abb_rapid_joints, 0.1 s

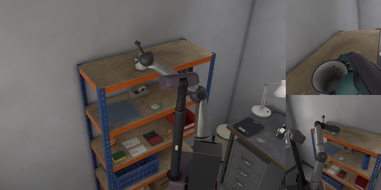R joints -34 23 75 48 -91 97 116, 361 448 737, 49 62 -61, 83 -54 12, 76, tips 16 -1 125, 21 90 125, 4 90 125, -13 87 122, -28 88 109. Torso joints 685. Camera -1062 102 1429, 81 19 -55, 23 -97 0
MoveAbsJ [-34.2,22.8,74.7,47.9,-91.4,96.9,116.4], vmax, fine, tool0;
g_MoveTo 75.7;
Set_thumb [15.5,-0.9,124.7];
Set_index [20.8,89.8,125.3];
Set_middle [4.3,89.9,125.5];
Set_ring [-12.7,86.9,121.6];
Set_little [-28.0,88.2,109.1];
Set_torso [685.1];

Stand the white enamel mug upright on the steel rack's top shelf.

MoveAbsJ [-34.7,23.3,74.3,47.5,-91.9,96.6,116.5], vmax, fine, tool0;
g_MoveTo 60.7;
Set_thumb [16.8,17.2,125.7];
Set_index [20.9,81.9,126.2];
Set_middle [4.4,86.4,125.4];
Set_ring [-12.6,84.2,121.6];
Set_little [-27.9,88.2,109.1];
